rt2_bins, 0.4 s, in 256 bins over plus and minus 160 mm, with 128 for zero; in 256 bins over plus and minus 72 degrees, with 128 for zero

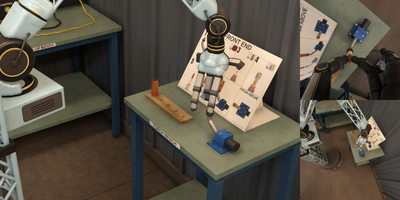R 647 -328 1026, 0 0 -100, -93 -36 0, 5, tips 0 -16 176, 30 95 176, 0 12 177, -30 95 176. Base. Camera -515 -1257 1880, 58 63 -51, 74 -68 1

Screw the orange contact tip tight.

0 128 129 128 129 128 53 255 128 121 131 128 128 128 128 138 132 128 128 128 128 128 128
